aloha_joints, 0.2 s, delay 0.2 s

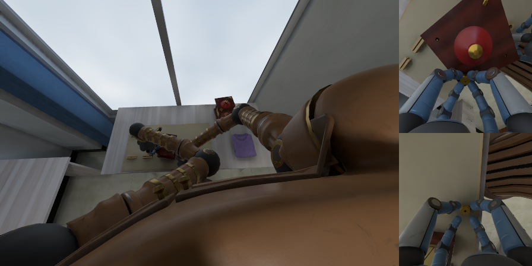R joints 28 48 -133 93 38 -63 -20, 364 -12 779, 0 0 -100, -44 90 0, 37, tips 0 -28 178, 29 0 179, -1 28 179, -28 1 179. L joints -77 54 118 108 -47 -80 28, 507 171 941, 0 0 -100, -29 -96 0, 21, tips 0 19 178, 20 -2 179, -3 -21 178, -20 1 178. Torso joints 625. Camera 94 -23 1849, 41 -15 -90, -35 -94 0
[-1.337, 0.943, 2.056, 1.891, -0.813, -1.392, 0.496, 0.11, 0.000, 0.019, 0.178, 0.020, -0.002, 0.179, -0.003, -0.021, 0.178, -0.020, 0.001, 0.178, 0.496, 0.836, -2.314, 1.630, 0.659, -1.092, -0.353, 0.19, 0.000, -0.028, 0.178, 0.029, 0.000, 0.179, -0.001, 0.028, 0.179, -0.028, 0.001, 0.179, 0.625]

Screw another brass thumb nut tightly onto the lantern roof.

[-1.389, 0.861, 2.018, 1.892, -0.755, -1.463, 0.227, 0.03, 0.000, 0.016, 0.176, 0.013, 0.003, 0.176, 0.003, -0.014, 0.175, -0.015, -0.003, 0.176, 0.496, 0.836, -2.314, 1.629, 0.660, -1.091, -0.354, 0.19, 0.000, -0.028, 0.178, 0.029, 0.000, 0.179, -0.001, 0.028, 0.179, -0.029, 0.001, 0.179, 0.625]
